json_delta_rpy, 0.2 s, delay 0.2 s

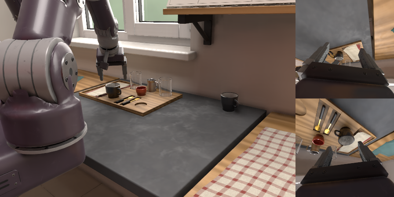R 495 195 907, 33 38 -87, -75 66 0, 80. L 341 327 933, 32 -20 -93, 54 84 0, 93. Base. Camera -95 -594 1161, 66 67 -34, 70 -71 -4

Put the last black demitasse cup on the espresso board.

{"right": {"position": {"x": -1.1, "y": -43.5, "z": 4.4}, "rotation": {"roll": 1.0, "pitch": -1.3, "yaw": -4.4}}}
